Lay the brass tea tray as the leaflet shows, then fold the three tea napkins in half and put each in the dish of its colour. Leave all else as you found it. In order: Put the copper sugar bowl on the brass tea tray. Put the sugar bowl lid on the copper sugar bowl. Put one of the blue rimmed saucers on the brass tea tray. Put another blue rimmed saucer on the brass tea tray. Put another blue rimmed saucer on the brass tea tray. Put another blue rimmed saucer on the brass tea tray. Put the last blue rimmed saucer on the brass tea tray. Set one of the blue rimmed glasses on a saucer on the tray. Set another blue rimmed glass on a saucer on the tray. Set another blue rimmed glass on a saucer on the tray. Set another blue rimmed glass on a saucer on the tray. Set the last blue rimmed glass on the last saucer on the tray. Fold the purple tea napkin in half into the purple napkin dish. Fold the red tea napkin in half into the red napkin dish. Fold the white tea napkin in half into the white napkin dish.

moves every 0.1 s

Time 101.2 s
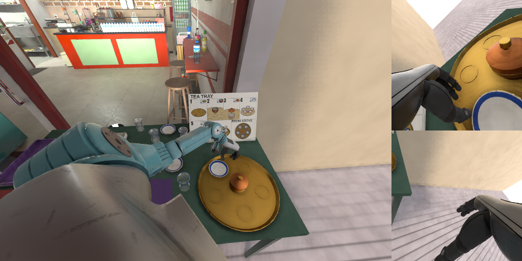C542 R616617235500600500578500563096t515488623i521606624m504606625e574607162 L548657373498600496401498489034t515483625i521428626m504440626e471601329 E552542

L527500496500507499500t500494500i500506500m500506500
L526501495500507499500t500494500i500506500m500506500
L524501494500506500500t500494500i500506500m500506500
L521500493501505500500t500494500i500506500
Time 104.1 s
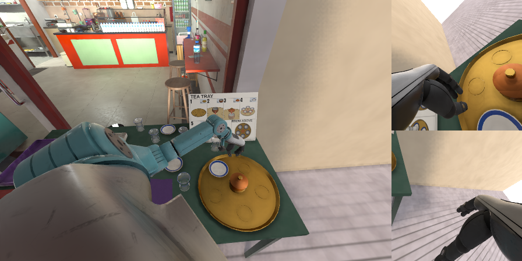C542 R616617235500600500578500563096t515488623i521606624m504606625e574607162 L547642368500600500404500473019t515470624i521436625m504436625e465603327 E552542

L459497505500483500500t500502500i500498500m500498500
L458497505500482501500t500507500i500493500m500493500
L458497505500482501500t501502500i500498500m500498500
L458497504500483501500t501508500i500493500m500493500
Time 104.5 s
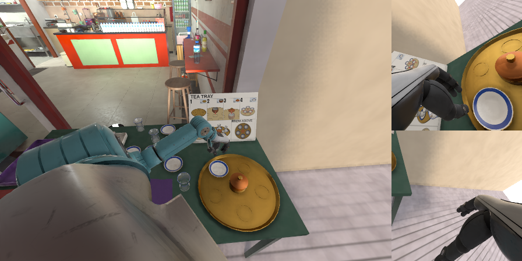C542 R616617235500600500578500563096t515488623i521606624m504606625e574607162 L530641370500600500414500449029t515475624i521431625m504431625e451605321 E552542

L457498504500483500500t500502500i500498500m500498500
L456498503499483500500t500507500i500493500m500493500
L455500501499483501500t500502500i500498500m500498500
L453502499499483502500t500507500i500493500m500493500
